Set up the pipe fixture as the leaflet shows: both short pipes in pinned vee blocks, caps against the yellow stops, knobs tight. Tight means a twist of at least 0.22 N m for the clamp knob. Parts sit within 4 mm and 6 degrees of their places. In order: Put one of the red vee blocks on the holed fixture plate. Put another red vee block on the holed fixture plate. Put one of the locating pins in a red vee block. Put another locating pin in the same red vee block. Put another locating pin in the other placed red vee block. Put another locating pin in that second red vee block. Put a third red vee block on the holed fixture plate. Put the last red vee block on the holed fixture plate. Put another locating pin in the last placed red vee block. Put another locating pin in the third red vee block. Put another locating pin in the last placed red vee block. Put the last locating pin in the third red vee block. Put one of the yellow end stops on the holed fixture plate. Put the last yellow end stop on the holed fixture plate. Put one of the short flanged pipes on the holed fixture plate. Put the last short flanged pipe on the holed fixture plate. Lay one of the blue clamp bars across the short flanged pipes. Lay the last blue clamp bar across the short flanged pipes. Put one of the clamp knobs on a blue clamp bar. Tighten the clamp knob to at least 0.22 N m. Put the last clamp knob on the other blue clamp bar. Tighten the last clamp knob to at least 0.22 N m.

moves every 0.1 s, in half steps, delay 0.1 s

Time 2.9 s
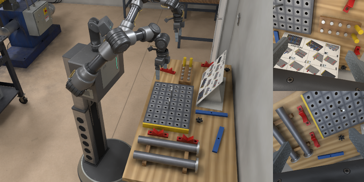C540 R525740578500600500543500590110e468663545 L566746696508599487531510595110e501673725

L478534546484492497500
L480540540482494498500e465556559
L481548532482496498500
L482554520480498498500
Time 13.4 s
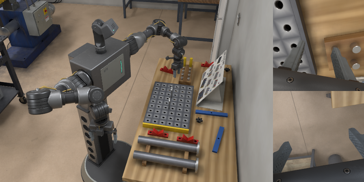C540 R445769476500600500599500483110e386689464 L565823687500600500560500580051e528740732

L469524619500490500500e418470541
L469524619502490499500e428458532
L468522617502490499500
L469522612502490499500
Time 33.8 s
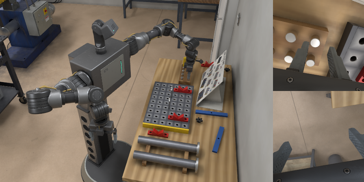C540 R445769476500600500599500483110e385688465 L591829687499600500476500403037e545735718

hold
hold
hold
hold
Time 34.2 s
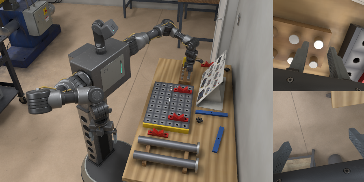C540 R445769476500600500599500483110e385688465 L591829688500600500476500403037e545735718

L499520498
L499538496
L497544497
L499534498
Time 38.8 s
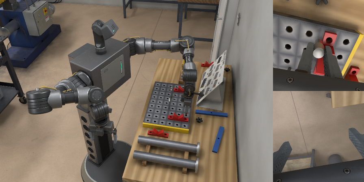C540 R445769476500600500599500483110e385688465 L570821579500600500476500403020e570727634

hold
hold
hold
hold
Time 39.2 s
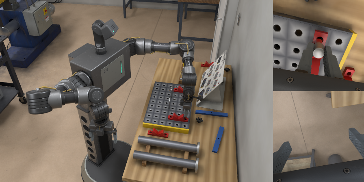C540 R445769476500600500599500483110e385688465 L569824575500600500476500403020e570729630

L499506498
L499514496
L499522498
L499524498
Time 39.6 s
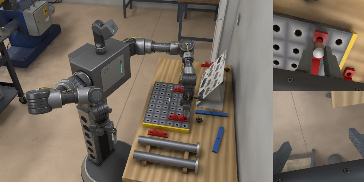C540 R445769476500600500599500483110e385688465 L569826574500600500476500403020e570731629

L500528500
L500530500
L501526502
L500520500
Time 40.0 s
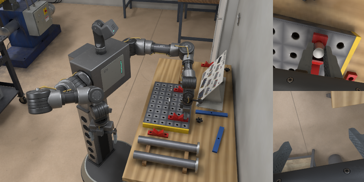C540 R445769476500600500599500483110e385688465 L569831574500600500476500403020e570734628

L500512500
hold
hold
hold
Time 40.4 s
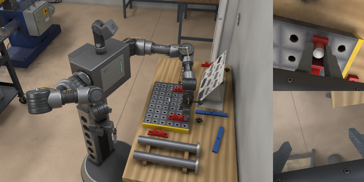C540 R445769476500600500599500483110e385688465 L569833574500600500476500403020e570735628

L498504501500500500514
hold
hold
hold
L501496502500500500503
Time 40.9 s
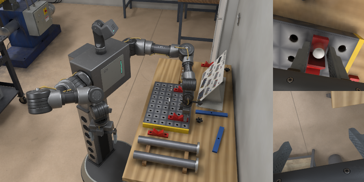C540 R445769476500600500599500483110e385688465 L569834574500600500476500403034e570736628

L501472504
L502448514
L504438545
L507444579e512456582
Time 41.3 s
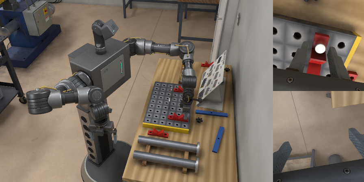C540 R445769476500600500599500483110e385688465 L569826577500600500476500403037e570731632

L510454605e513462606
L511466613e508474612
L512478617e502482620
L512490619e495492616
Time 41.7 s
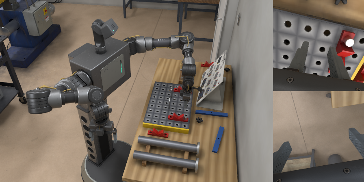C540 R445769476500600500599500483110e386688465 L571819598500600500476500403037e572725653

L512496617e488496615
L510502618
L510508618
L510510618
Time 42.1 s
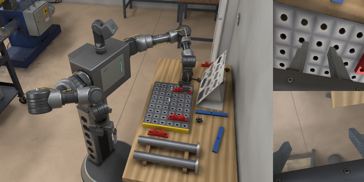C540 R445769476500600500599500483110e386688465 L573819620500600500476500403037e569725676

L512510619
L512508617
L512508617
L512508617
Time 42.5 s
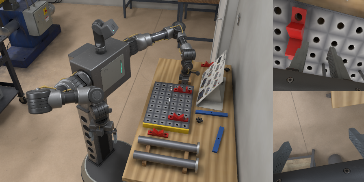C540 R445769476500600500599500483110e386688465 L575820640500600500476500403037e563728692

L512512619
L512516617
L510520618
L507520614
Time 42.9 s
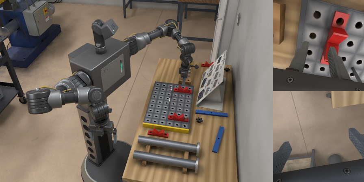C540 R445769476500600500599500483110e386688465 L577824665500600500476500403037e549733714

L505522615
L505522607
L502520591
L502516568
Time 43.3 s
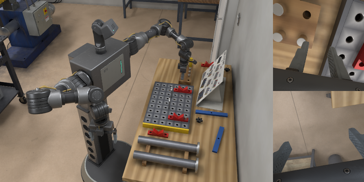C540 R445769476500600500599500483110e386688465 L578827684500600500476500403037e540736723

L502510539
hold
hold
hold
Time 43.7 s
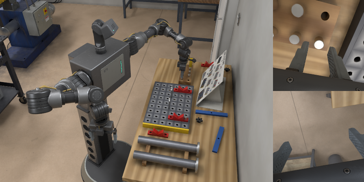C540 R445769476500600500599500483110e386688465 L578829691500600500476500403037e535737727

hold
L499520496
L498538494
L499546496
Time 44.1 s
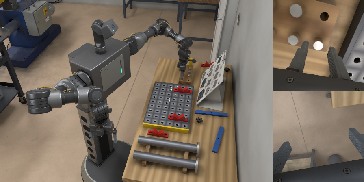C540 R445769476500600500599500483110e386688465 L578832690500600500476500403037e537737726

L499536498
L500520500
hold
L498500501
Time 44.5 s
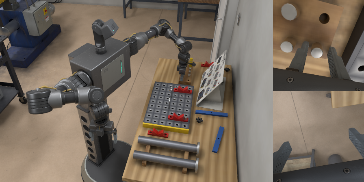C540 R445769476500600500599500483110e386688465 L578837690500600500476500403037e538738724

L498500501500500500463
L499500498
hold
hold
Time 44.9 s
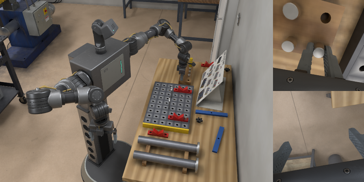C540 R445769476500600500599500483110e386688465 L578837691500600500477500403020e538738724

L501496496
L501480496
L501462496
L499450496
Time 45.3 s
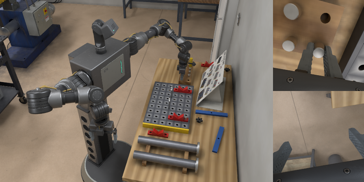C540 R445769476500600500599500483110e386688465 L578834691500600501476501403020e537737725

L499450496
L499466496
hold
hold
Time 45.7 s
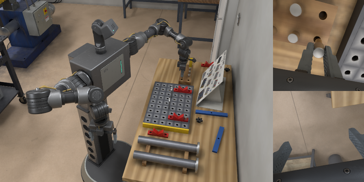C540 R445769476500600500599500483110e386688465 L578828690500600500476500403020e536737726

hold
hold
L497486474
L495474443
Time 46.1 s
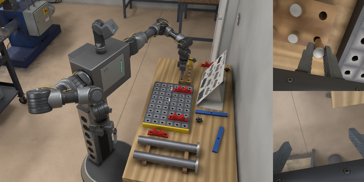C540 R445769476500600500599500483110e386688465 L578827689500600500477500403020e536737726

L492462413
L491458394
L489458385
Re498500501 L484462382e562472433
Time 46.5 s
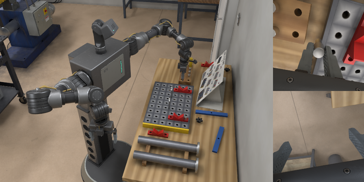C540 R445769476500600500599500483110e386688465 L576820670500600500476500403020e545734718

L478470384
L474476385
L467488382
L461498382e559468399
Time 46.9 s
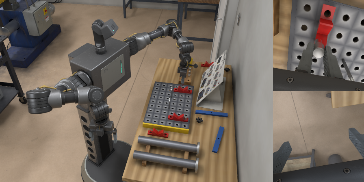C540 R445769476500600500599500483110e386688465 L572815648500600501477501403020e557729703

L457502383e555468391
L456500386e550472387
L453502384e544486382
L452506387e537492380
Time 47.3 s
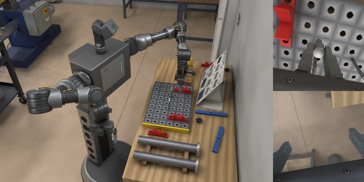C540 R445769476500600500599500483110e386688465 L565816628500600501476501403020e565725687

L451508389e528496378
L451508389e521500372
L450508387e514502370
L450510387e504504366
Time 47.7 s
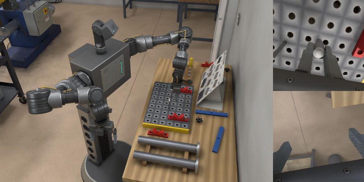C540 R445769476500600500599500483110e386688465 L554818604500600500476500403020e572724656

L451516391
L455518396
L462524417
L474528445
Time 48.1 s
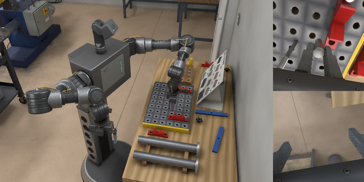C540 R445769476500600500599500483110e386688465 L546821586500600501476500403020e571726638

L486520473
L495508491
hold
hold
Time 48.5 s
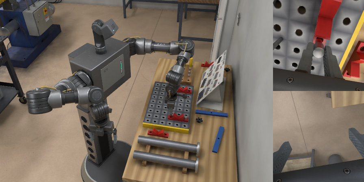C540 R445769476500600500599500483110e386688465 L544824581500600500476500403020e570729629

hold
L499506498
L499514496
L499522496
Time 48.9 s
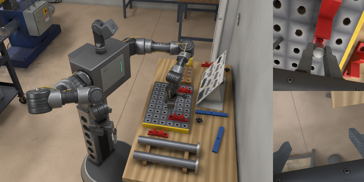C540 R445769476500600500599500483110e386688465 L544825580500600500476500403020e570730629

L501526498
L500528500
L501528502
L500526500
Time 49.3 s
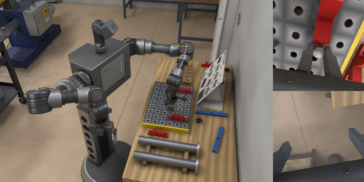C540 R445769476500600500599500483110e386688465 L544831580500600500476500403020e570734628

L500522500
L498512501
hold
hold
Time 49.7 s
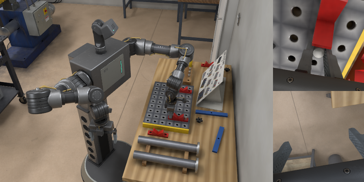C540 R445769476500600500599500483110e386688465 L544833580500600500476500403020e569736627

L500504500500500500514
hold
hold
hold
hold
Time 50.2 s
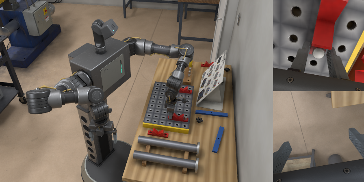C540 R445769476500600500599500483110e386688465 L544834580500600500476500403034e569737627

hold
L499484504500500500503
L502458508e503464512
L513440525e507450533
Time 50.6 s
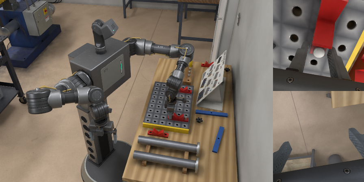C540 R445769476500600500599500483110e385688465 L544831581500600500476500403037e570734628

L528436557e513444571
L538448585
L545462602
L549474609
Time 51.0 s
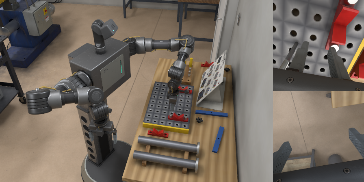C540 R445769476500600500599500483110e386688465 L550820594500600500476500403037e572726645

L549484609
L547494609
L545502610e482502623
L545506610e475506619
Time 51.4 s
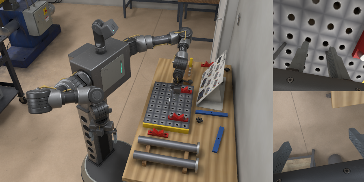C540 R445769476500600500599500483110e385688465 L559818615500600500476500403037e570725670

L543508611e468508617
L543510611
L543510611
L543510611
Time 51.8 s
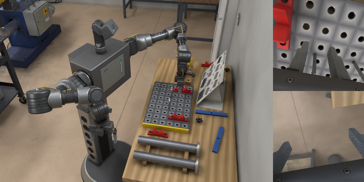C540 R445769476500600500599500483110e385688465 L567820634500600500476500403037e565727687

L543510611
L544510612
L543512611
L545512610
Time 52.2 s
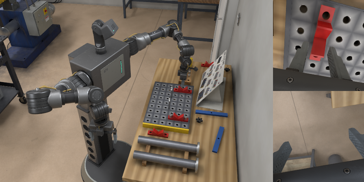C540 R445769476500600500599500483110e385688465 L575822655500600500476500403037e556731705

L547514609
L549516609
L548516607
L548516607
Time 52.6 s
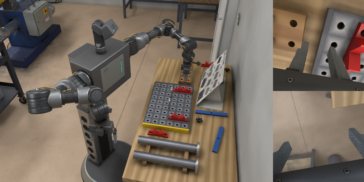C540 R445769476500600500599500483110e385688465 L585825679499600500476499403037e545735718

L548518605
L542516592
L535514573
L524510547
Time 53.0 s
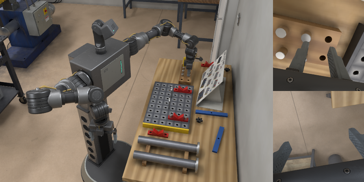C540 R445769476500600500599500483110e385688465 L593828697499600499476499403037e542736721

L513506523
hold
hold
hold
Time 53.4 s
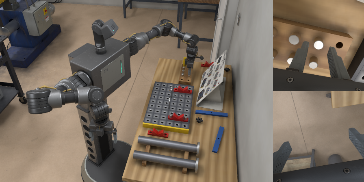C540 R445769476500600500599500483110e385688465 L594829700500600500476500403037e543736720

hold
L500520500
L500538500
L500546500
L500536500
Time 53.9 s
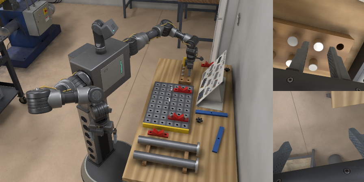C540 R445769476500600500599500483110e385688465 L594832700500600500477500403037e544737720

L500520500
hold
hold
L498500501500500500463
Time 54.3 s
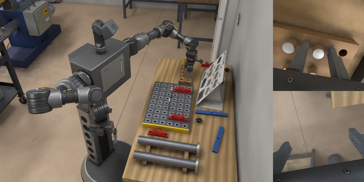C540 R445769476500600500599500483110e385688465 L594837700500600500476500403037e545738718

hold
L500500500
hold
L500496500
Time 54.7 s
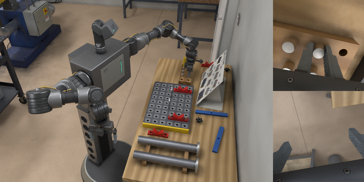C540 R445769476500600500599500483110e385688465 L594837700500600500476500403020e545738718

L500480500
L500462500
L499452498
L499452498
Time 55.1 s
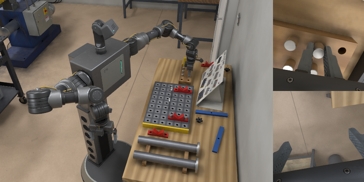C540 R445769476500600500599500483110e385688465 L594833700500600500477500403020e543737720

L499468498
hold
hold
hold
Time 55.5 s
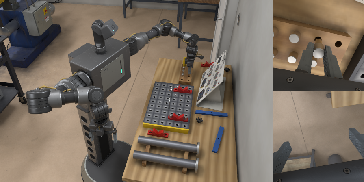C540 R445769476500600500599500483110e385688465 L594828699500600500476500403020e542736721

L496496476
L492490448
L488486418
L485484402e528488474
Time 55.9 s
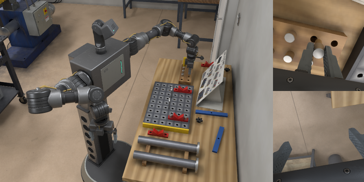C540 R445769477500600500599500483110e385688465 L594827694500600500477500403020e544736719

L485482394e532482466
L485482392
L485482392
L484484390
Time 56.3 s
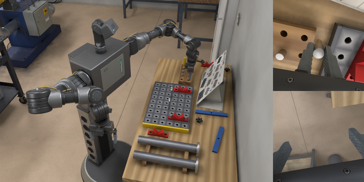C540 R445769476500600500599500483110e386688465 L591824674500600500477500403020e551733711

L483488395
L485494400e541486437
Re499508498 L488506420
L491514446
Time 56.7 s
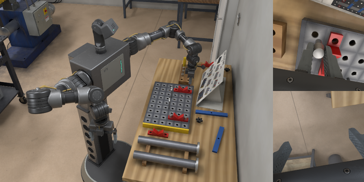C540 R445769476500600500599500483110e386688464 L588822654500600500476500403020e559731700

L495514474
L498506492
L500500500
hold
